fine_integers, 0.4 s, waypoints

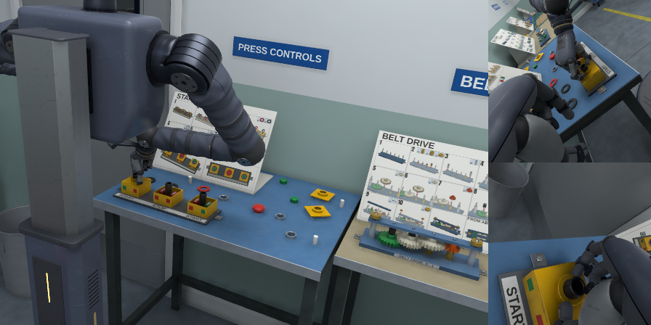R 336 93 46, 0 1 -100, 74 67 1, 18, tips 17 24 107, 17 69 108, 6 45 62, -10 43 56, -22 42 51. L 398 359 171, -5 -26 -97, 16 95 -26, 19, tips 15 -23 125, 15 -70 125, 6 -43 74, -10 -41 66, -22 -39 59. Camera -843 -676 700, 88 30 -38, 36 -93 8
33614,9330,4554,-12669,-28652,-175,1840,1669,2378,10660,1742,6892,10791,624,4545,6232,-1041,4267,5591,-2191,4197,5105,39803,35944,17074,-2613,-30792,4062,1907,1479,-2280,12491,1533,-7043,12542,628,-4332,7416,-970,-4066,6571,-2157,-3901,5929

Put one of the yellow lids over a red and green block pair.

33623,9332,4958,-12672,-28651,-173,1994,1671,2177,10660,1731,7001,10794,627,4547,6224,-1017,4259,5597,-2136,4149,5137,39801,35918,17083,-2614,-30792,4062,1918,1491,-2287,12496,1521,-6975,12539,620,-4344,7440,-973,-4048,6507,-2133,-3922,5861
